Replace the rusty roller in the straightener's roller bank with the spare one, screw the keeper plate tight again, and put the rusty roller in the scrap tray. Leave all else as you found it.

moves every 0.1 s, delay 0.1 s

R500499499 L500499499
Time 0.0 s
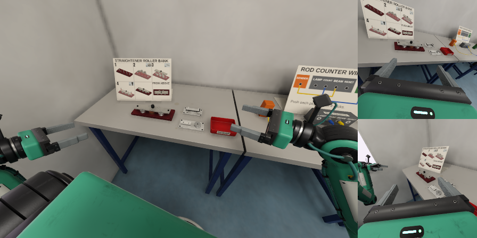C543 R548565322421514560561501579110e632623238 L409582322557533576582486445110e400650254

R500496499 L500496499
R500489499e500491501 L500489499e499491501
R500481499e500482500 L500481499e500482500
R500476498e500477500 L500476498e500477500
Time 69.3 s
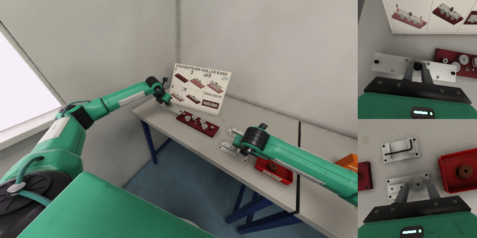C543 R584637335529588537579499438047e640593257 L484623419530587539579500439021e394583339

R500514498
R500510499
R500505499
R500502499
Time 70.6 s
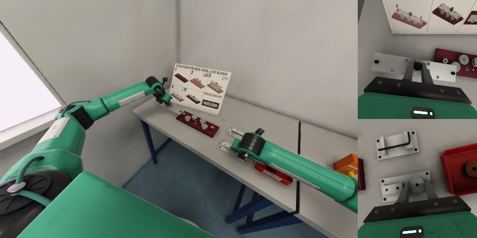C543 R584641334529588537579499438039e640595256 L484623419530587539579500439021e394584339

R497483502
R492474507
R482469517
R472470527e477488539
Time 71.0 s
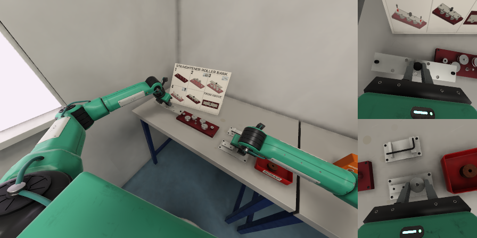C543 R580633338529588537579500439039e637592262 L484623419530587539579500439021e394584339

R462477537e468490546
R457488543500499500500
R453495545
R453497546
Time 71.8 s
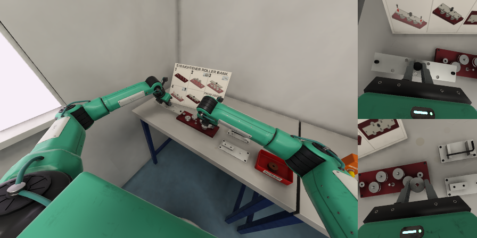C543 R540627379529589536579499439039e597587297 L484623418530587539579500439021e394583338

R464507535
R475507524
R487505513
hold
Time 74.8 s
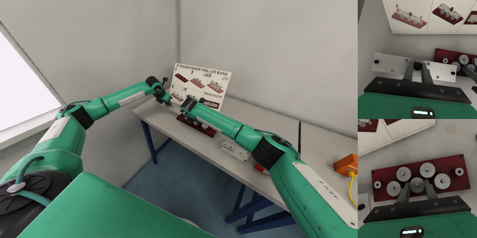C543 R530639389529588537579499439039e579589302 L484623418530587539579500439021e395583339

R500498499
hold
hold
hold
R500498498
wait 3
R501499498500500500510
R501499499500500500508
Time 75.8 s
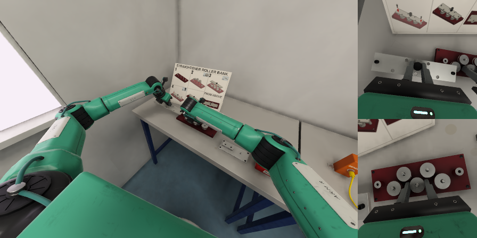C543 R530639389529588537579499439049e579589302 L484623418530587539579500439021e394583338

hold
hold
R500497498
R500492498
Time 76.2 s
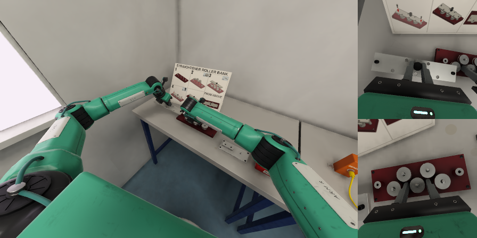C543 R530639389529588537579499439047e579589302 L484623418530587539579500439021e395583338

R502485497
R508475494500499500500
R514468489498495499500 L501498498
R521469483494486496500 L504498497
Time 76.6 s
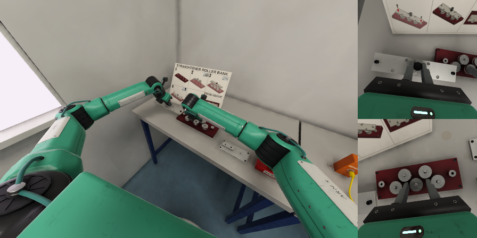C543 R533629387528588537581498442047e584585302 L484623418530587539579500439021e395583338

R525475479489476494500 L510498494
R527483478485465491500 L524497487
R526490478482457490500 L538497480
R526495478482453491500 L548498474
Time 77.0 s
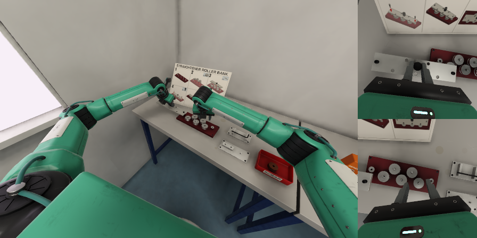C543 R543622379523592531597480488047e599578298 L493623414530587539580500439021e399585341

R527497478483453492500 L552499472
R527498478484452493500 L554499471
R526497478484452494500 L554499471
R526497478485451496500 L551501473
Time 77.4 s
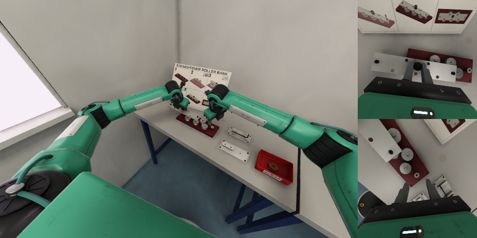C543 R554621370514597520577476559047e612572293 L515623402530587539580500439021e413588346

R526497478487451497500e525495484 L546504476
R527497478488451499500e524498483 L535508481
R526497478489451500500e522499483 L525511487
R525496478490451501500 L512510493
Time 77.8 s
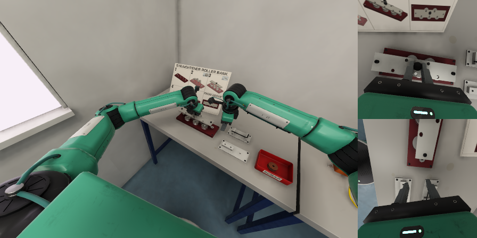C543 R565620361505599509516490598047e622570285 L531627394530587539580500439021e425591348

R523497480491455502500 L504506496
R517498485494466502500
R511498490496477501500
R505499494498489500500
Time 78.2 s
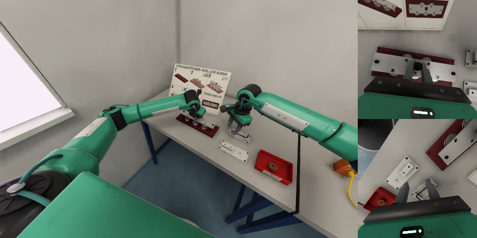C543 R573619354500600500463500593047e629569280 L532629394530587539580500439021e426593348

R501499497499497500500
hold
R500499499500500500500
hold
R500499499
hold
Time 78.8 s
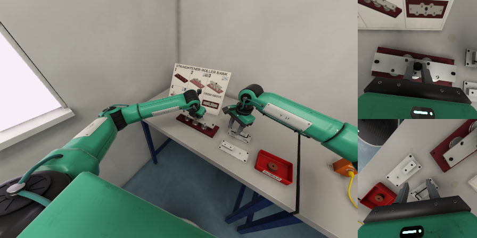C543 R573620354500600500462500593047e629569279 L532629394530587539580500439021e426593348

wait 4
R499499499
hold
hold
hold
L500499499
L500501499
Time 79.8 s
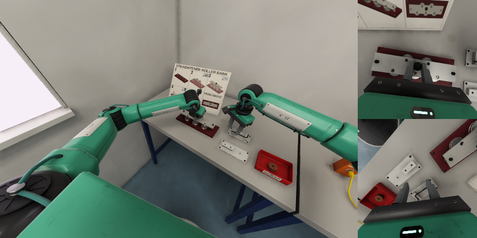C543 R573620354500600500462500593047e629569279 L532629394530587539580500439021e426593348

L500503499
L500503499
L500503499
L500504499
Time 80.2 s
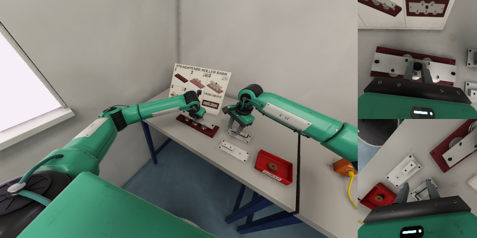C543 R573620354500600500462500593047e629569279 L532632394530587539580500439021e426593347

L500504499
L500503499
hold
L499500499
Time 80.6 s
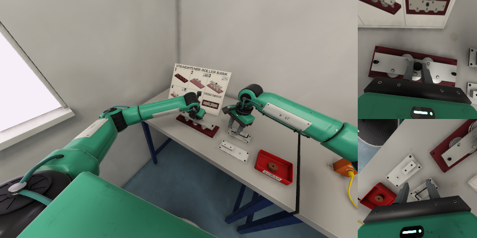C543 R573620354500600500462500593047e629569280 L532633394530587539580500439021e426594347

R500499499
hold
L500498499
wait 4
R500499499500500500470 L500499499500500500511
hold
hold
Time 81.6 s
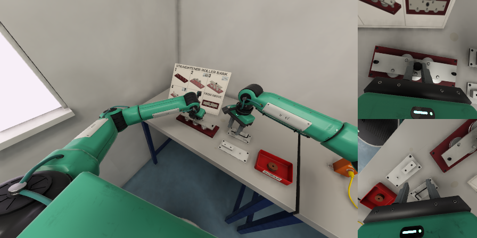C543 R573619354500600500462500593021e629569280 L532633394530587539580500439032e426594347

hold
L499498498
L498495496
L496490495499498499500
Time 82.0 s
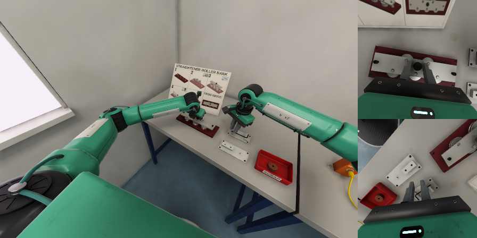C543 R573620354500600500462500593017e629569280 L532632394530587539580500439032e426594347

L493485495497493498500
R499499499501498500500 L489484499493484497500
R497500501501495500500 L488487505487474494500
R494502506500490500500 L488489510483466492500
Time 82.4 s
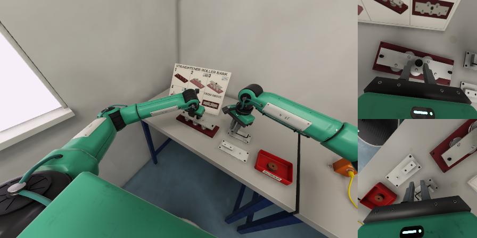C543 R573620355500600500459499591017e629569280 L528626394526590536591489460032e425593348

R489503512500482500500 L487492512482461492500
R485504515500475500500 L486493513482458493500
R482505517500471500500 L486492513483457495500
R481505518501470500500 L486492513485456496500
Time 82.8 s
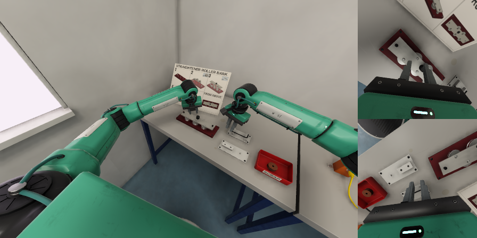C543 R567622361500600499431500572017e622570286 L522624400518596523595477523032e430594348

R482505518501470500500 L486494513486456497500
R482505518501469500500 L485497512486455498500
R482505518500469500500 L484501510488455500500
R483505518500471499500 L484504509489456502500
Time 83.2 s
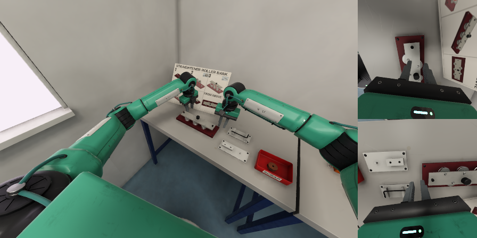C543 R560624368499600500408500539017e612570293 L517623404510599513564484575032e436593349

R484504516501473500500 L484506508490457502500
R487503513501478500500 L486506507492463503500
R492502507501486500500 L490504504495474503500
R496500503501492500500 L495501502498485502500
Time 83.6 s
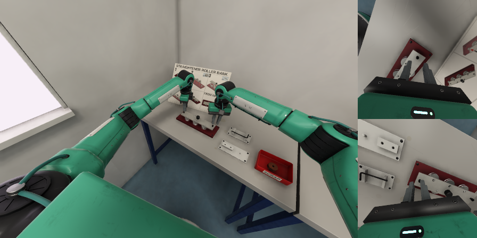C543 R554626375500600499400500504017e604570297 L511626408501600501512499599032e441593349

R499499500 L498500500499493501500
hold
hold
hold
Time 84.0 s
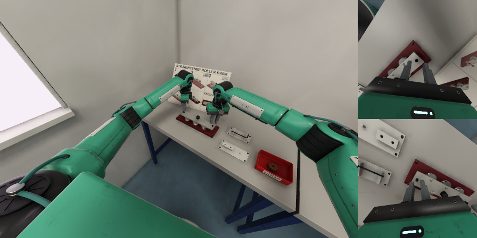C543 R553626376500600500400500500017e604569297 L510626409500600500503500600032e441593349

hold
R501504499500497500500 L500503498500495500485
R501509499500494500500 L501508497500491500500
R501513499500493500500 L501513497501489500500
R501514499500493500500 L501514497501490500500
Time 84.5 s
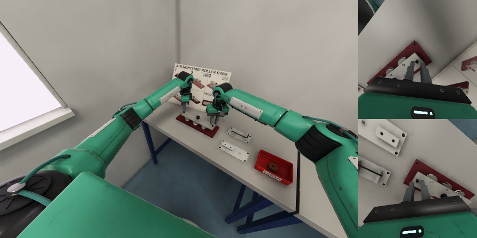C543 R553630376500600500400500493017e603571297 L510630408500600500492500600017e441595348

R501512499 L500512497500494500500
R500507498 L501507498
R500502498
hold
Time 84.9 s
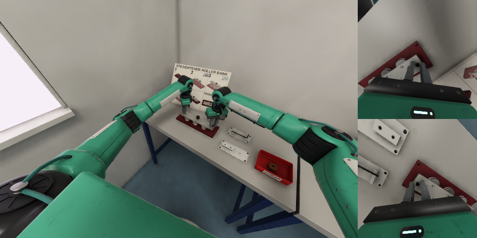C543 R553634376500600500401500489017e603573297 L510634408500600500487500599017e441597347

hold
R500499499
R500499499500500500483 L500499499500500500483
hold
hold
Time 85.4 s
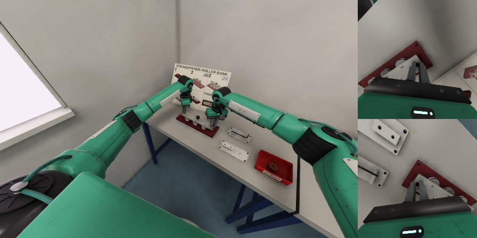C543 R553634376500600499401500489009e603573297 L510634408500600500487500599009e441597347

hold
R501499499500501500500 L500499498500502500500
R501499499500510500500 L500499498500511500500
R501499499500523500500 L500499498500523500500
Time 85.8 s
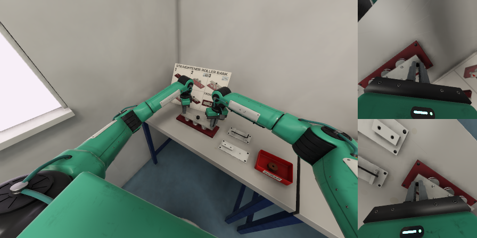C543 R553634376500600499400500495008e603573297 L510634408500600500493500600009e441597347

R501499499500539500500 L500499498500539500500
R501499499500552500500 L500499498500552501500
R501499499500557500500 L500499498500557501500
R500499499500558500500 L500499498499558501500
